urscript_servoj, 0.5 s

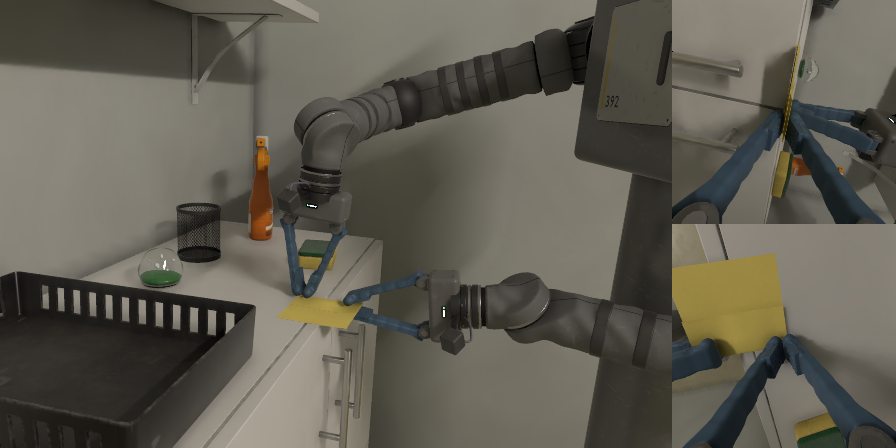R joints 71 26 -89 94 -145 101 -35, 537 -81 814, 10 -3 -99, 95 -29 10, 0. L joints -17 0 -36 106 -66 -23 -22, 461 -44 803, 95 -29 -14, 13 -4 99, 2. Camera 526 734 1113, -4 -97 -23, -100 3 5
servoj([1.2393, 0.4456, -1.5488, 1.6331, -2.5229, 1.7578, -0.6087]) # right
rq_move(255) # right
servoj([-0.3026, 0.0042, -0.6330, 1.8475, -1.1458, -0.3996, -0.3770]) # left
rq_move(252) # left

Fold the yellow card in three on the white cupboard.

servoj([1.2360, 0.4493, -1.5575, 1.6606, -2.5371, 1.7647, -0.5831]) # right
servoj([-0.3287, 0.0084, -0.6322, 1.8638, -1.1749, -0.3989, -0.3645]) # left
rq_move(194) # left
